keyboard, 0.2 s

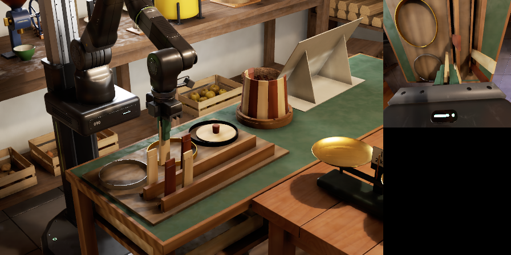R -108 766 1481, -5 100 6, 65 8 -75, 9. Base. Camera 936, -2 45 89, 100 4 0

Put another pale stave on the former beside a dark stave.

> d20 r18 w32 e4 x9
